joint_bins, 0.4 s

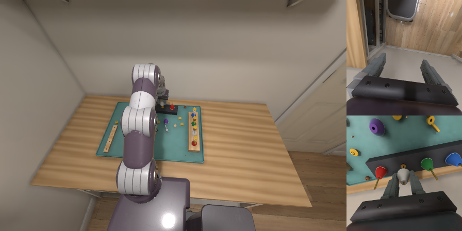R joints 89 52 11 75 -3 28 8, 67 -732 887, -2 -24 -97, 100 -8 0, 31. L joints -16 7 18 101 0 54 16, 404 88 1075, 0 0 -100, 0 100 0, 94. Torso joints 721. Base. Head -86 52. Camera -54 -78 1590, 4 -61 -79, -100 -7 0

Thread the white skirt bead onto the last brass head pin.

128 132 129 126 128 125 128 77 128 128 128 128 128 128 128 255 128 128 128 128 128 128
